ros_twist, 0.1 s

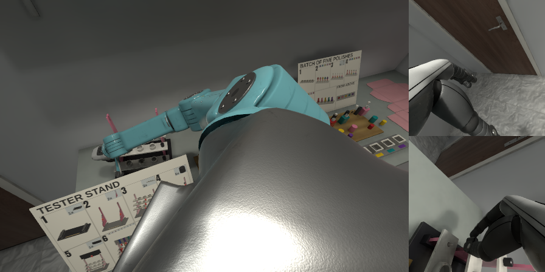R 532 -354 109, 12 -36 -93, 97 25 3, 2, tips 16 34 124, 16 58 125, 6 44 67. L 443 235 552, 0 0 -100, -100 0 0, 96, tips 15 12 123, 21 -106 124, 4 -106 125. Base. Head -71 50. Camera 47 -73 750, 21 -61 -76, -95 -32 0

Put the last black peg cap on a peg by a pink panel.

right_twist: {linear: {x: -0.016, y: 0.014, z: -0.015}, angular: {x: 0.00, y: 0.00, z: 0.00}}
right_gripper: {position: 0.000}
right_thumb: {thumb_x: 0.000, thumb_y: 0.000, thumb_z: 0.000}
right_index: {index_x: 0.000, index_y: 0.000, index_z: 0.000}
right_middle: {middle_x: 0.000, middle_y: 0.000, middle_z: 0.000}
left_twist: {linear: {x: 0.000, y: 0.000, z: 0.000}, angular: {x: 0.00, y: 0.00, z: 0.00}}
left_gripper: {position: 0.096}
left_thumb: {thumb_x: 0.000, thumb_y: 0.000, thumb_z: 0.000}
left_index: {index_x: 0.000, index_y: 0.000, index_z: 0.000}
left_middle: {middle_x: 0.000, middle_y: 0.000, middle_z: 0.000}
cmd_vel: {linear: {x: 0.000, y: 0.000}, angular: {z: 0.00}}
head: {pan: 0.00, tilt: 0.00}
